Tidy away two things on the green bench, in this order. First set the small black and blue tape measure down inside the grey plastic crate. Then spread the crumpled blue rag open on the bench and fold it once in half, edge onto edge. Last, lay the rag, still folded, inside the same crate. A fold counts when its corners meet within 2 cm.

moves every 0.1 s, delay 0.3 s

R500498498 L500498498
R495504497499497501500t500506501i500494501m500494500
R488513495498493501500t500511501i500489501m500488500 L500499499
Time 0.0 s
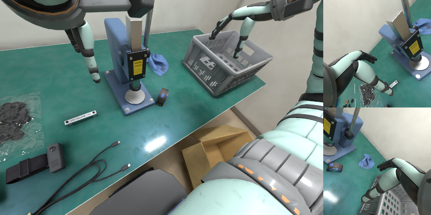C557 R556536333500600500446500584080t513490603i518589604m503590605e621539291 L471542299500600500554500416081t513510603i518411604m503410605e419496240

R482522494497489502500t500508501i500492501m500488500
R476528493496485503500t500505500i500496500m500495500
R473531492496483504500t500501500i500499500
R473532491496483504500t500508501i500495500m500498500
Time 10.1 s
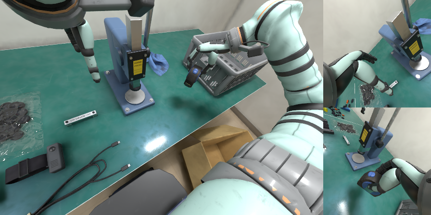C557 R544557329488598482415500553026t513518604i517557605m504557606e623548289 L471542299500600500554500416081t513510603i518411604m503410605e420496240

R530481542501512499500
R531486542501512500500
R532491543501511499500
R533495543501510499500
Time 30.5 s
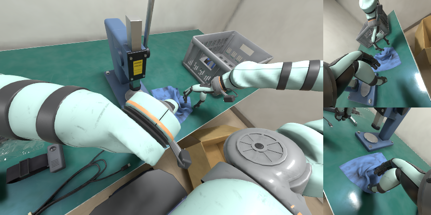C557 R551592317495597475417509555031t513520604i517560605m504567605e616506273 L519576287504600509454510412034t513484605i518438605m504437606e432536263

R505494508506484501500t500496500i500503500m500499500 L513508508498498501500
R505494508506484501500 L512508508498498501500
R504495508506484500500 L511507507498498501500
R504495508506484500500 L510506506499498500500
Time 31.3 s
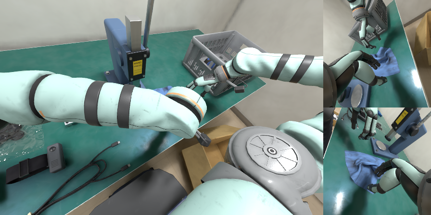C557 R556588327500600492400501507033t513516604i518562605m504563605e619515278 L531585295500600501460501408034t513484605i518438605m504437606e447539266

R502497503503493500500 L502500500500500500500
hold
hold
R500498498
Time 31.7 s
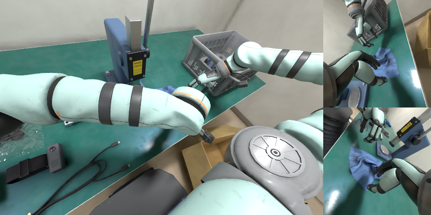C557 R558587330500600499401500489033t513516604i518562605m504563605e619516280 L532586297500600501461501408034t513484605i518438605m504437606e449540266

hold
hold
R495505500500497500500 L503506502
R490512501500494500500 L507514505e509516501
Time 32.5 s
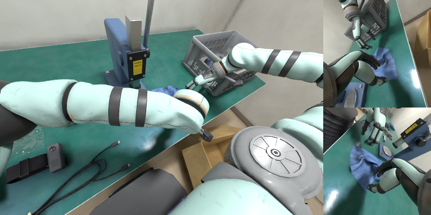C557 R555591331500600499402500482033t513516604i518562605m504563605e618517283 L535590298500600500461500408034t513484605i518438605m504437606e451543267

R498516498 L502517499
R500512498500500500500 L501513498
R500506499 L499506499
L499501499
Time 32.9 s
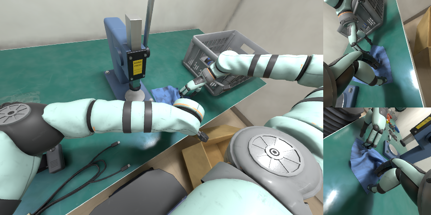C557 R552600331500600500403500475033t513516604i518562605m504563605e615520291 L538600300500600500462500407034t513484605i518438605m504437606e455555265

hold
hold
Rt500503500i500498500m500498500 Lt500496500i500501501m500503500
Rt500505500i500496500m500496500 Lt500494500i500504501m500505500
Ri500496500 Lm500505500
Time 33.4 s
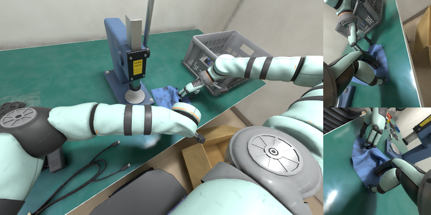C557 R552603332500600500403500475033t513516604i518562605m504563605e614521293 L538603300500600500462500407033t513484605i518438605m504437605e455557265

Rt500504500i500496500m500496500 Lt500495500i500507500m500505500
Rt500504500i500496500m500496500 Lt500495500i500507500m500505500
Rt500504500i500496500m500496500 Lt500495500i500507500m500505500
Rt500504500i500496500m500496500 Lt500495500i500507500m500506500
Rt500504500i500496500m500496500 Lt500495500i500507500m500506500
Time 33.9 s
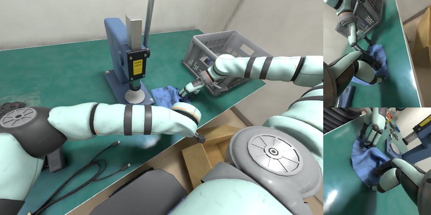C557 R552603332500600500403500475026t513520604i518558605m504559605e614521293 L538603300500600500462500407024t513479605i518442606m504443605e455557265

Rt500504500i500496500m500496500 Lt500495500i500508500m500506500
Rt500504500i500496500m500496500 Lt500495500i500508500m500506500
Rt500504500i500496500m500496500 Lt500494500i500509498m500506500
Rt500504500i500496500m500496500 Lt500494500i500507498m500506500
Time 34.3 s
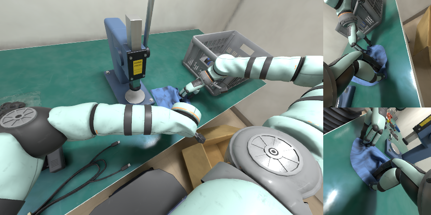C557 R552603332500600500403500475018t513523604i518554605m504554605e614521293 L538603300500600500462500407011t513473605i518450606m504449606e455557265

Rt500505500i500495500m500496500 Lt500493499m500506499
Rt500505500i500495500m500496500 Lt500496499i500503499
Rt500505500i500495500m500496500 Lt501484494i498511496m500505497
Rt500505500i500495500m500496501 Lt503472487i497518491m501509495
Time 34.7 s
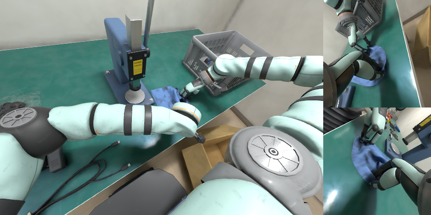C557 R552603332500600500403500475009t513527604i518549605m504549605e614521293 L538603300500600500462500407000t513469605i518457606m504456606e455557265

Rt500505500i500495499m500496500 Lt505464481i496523487m501511493
Rt500506500i500494498m500495500 Lt505465481i497523487
Rt500503499i500496499
Rt501515494i499490496m500495497
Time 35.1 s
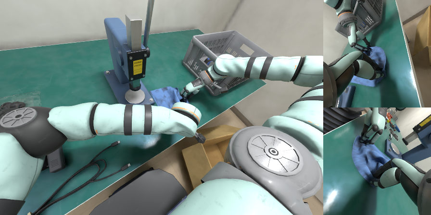C557 R552603332500600500403500475000t513532605i518544606m504544606e614521293 L538603300500600500462500407000t512468605i518458605m505458605e455557265

Rt503528487i497482491m501491494
Rt505536481i496477488m501489493
Ri496478488
hold
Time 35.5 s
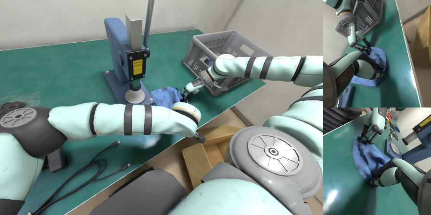C557 R552603332500600500403500475000t512532605i519542606m503541606e614521293 L538603301500600500462500407000t512467605i518458605m503459605e455557265

hold
hold
hold
hold
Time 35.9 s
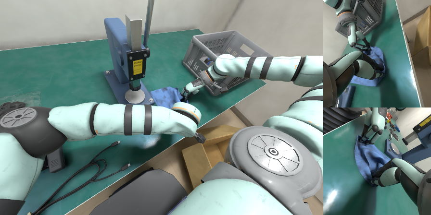C557 R552603332500600500403500475000t512533605i518541605m504542605e614521293 L538603300500600500462500407000t511467605i518458605m503459605e455557265

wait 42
R502489504500503501500 L497488504502500500500e498487502
R504477509500507502500 L495475509505500501500e496478503
R506465512501510503500 L493462512508501502500
R508456514501512503500 L491454515510500502500
R508452517500514503500 L490451517511500503500
R508452518500515503500 L489451519511500503500
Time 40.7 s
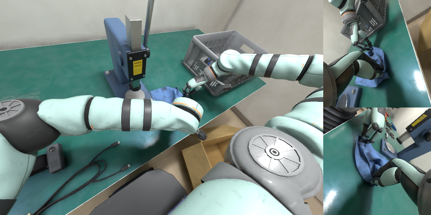C557 R553597334498600500402498482000t512533605i518541605m503542605e615520291 L536596303499600505462504408000t511467605i518458605m503459605e455552266

R506453519501516504500e504499491 L487453522512500503500e493470499
R502454519501516505500e503501494 L485455524512500503500e491472498
R498456518501517504500 L483458526512501503500e491482498
R494459517500517504500 L480461528513501503500e489488498
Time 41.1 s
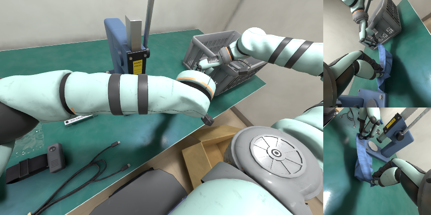C557 R556574344493600502400493506000t512534605i518541605m503542605e618517282 L531573314494597524461520410000t511467605i518458605m503459605e451537266

R491462516501517505500 L479464529513500502500e488490497
R490465515501516504500 L480467528512500502500
R492471512501513503500 L484474521510500502500
R494480508501510503500 L489483514507500502500
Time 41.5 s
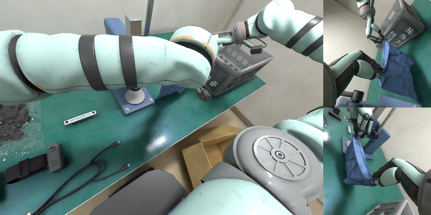C557 R555558351488599504405487528000t512534605i518541605m503542605e618516281 L524557326491592539459532415000t511467605i518458605m503459605e448531265

R496488504501506502500 L494491507504500501500
L498496501
hold
hold
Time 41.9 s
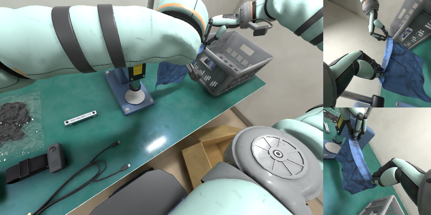C557 R551548356485599508412483545000t512534605i518541605m503542605e618515282 L518548335488586550458541419000t511467605i518458605m503459605e445528265

hold
hold
hold
R500499498
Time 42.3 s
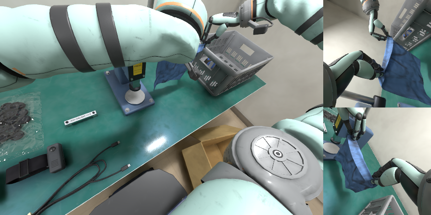C557 R551548356485598508413483545000t512534605i518541605m503542605e617515282 L518548335488585551458542419000t511467605i518458605m503459605e445528265

hold
hold
hold
hold
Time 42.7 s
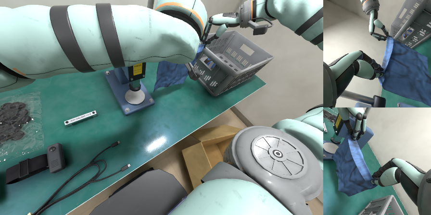C557 R551548356485598508413483545000t512534605i518541605m503542605e617515282 L518548335488585551458542419000t511467605i518458605m503459605e445528265

hold
hold
hold
hold
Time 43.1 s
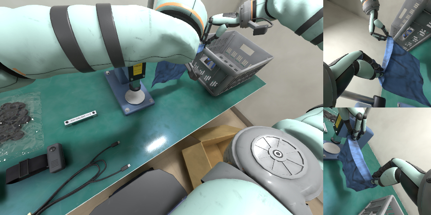C557 R551548356485598508413483545000t512534605i518541605m503542605e617515282 L518548335488585551458542419000t511467605i518458605m503459605e445528265

hold
hold
hold
hold
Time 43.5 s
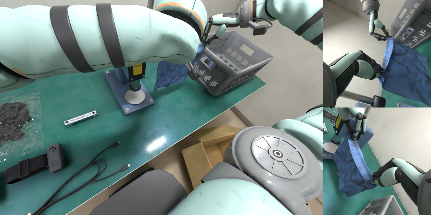C557 R551548356485598508413483545000t512534605i518541605m503542605e617515282 L518548335488585551458542419000t511467605i518458605m503459605e445528265

hold
hold
hold
hold
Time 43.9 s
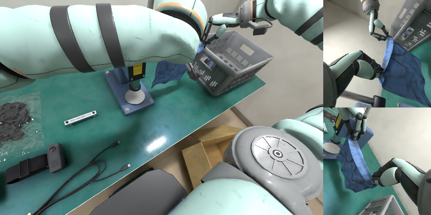C557 R551548356485598508413483545000t512534605i518541605m503542605e617515282 L518548335488585551458542419000t511467605i518458605m503459605e445528265

hold
hold
hold
hold
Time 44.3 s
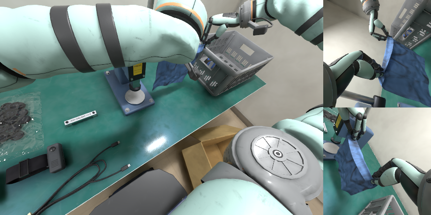C557 R551548356485598508413483545000t512534605i518541605m503542605e617515282 L518548335488585551458542419000t511467605i518458605m503459605e445528265

hold
hold
hold
hold
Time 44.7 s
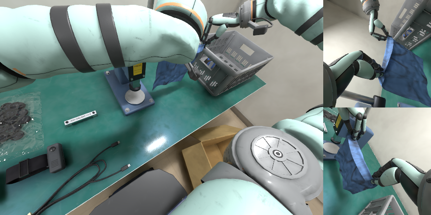C557 R551548356485598508413483545000t512534605i518541605m503542605e617515282 L518548335488585551458542419000t511467605i518458605m503459605e445528265

hold
hold
hold
hold
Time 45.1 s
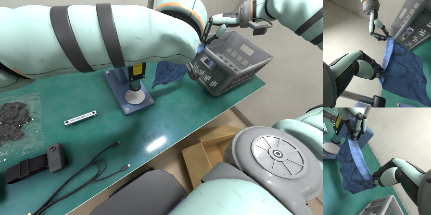C557 R551548356485598508413483545000t512534605i518541605m503542605e617515282 L518548335488585551458542419000t511467605i518458605m503459605e445528265

hold
hold
hold
hold
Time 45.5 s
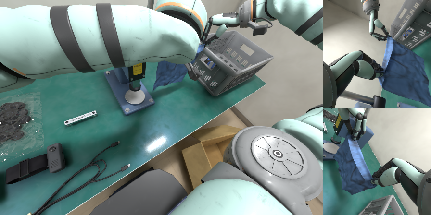C557 R551548356485598508413483545000t512534605i518541605m503542605e617515282 L518548335488585551458542419000t511467605i518458605m503459605e445528265

hold
hold
hold
hold
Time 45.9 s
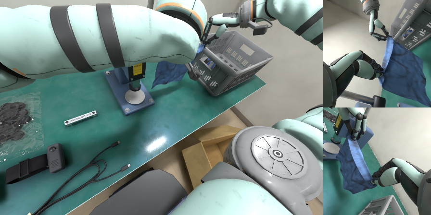C557 R551548356485598508413483545000t512534605i518541605m503542605e617515282 L518548335488585551458542419000t511467605i518458605m503459605e445528265

hold
hold
hold
hold
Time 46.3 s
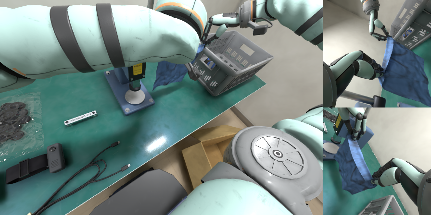C557 R551548356485598508413483545000t512534605i518541605m503542605e617515282 L518548335488585551458542419000t511467605i518458605m503459605e445528265

hold
hold
R501509496 L501509495
R503521493 L503521492
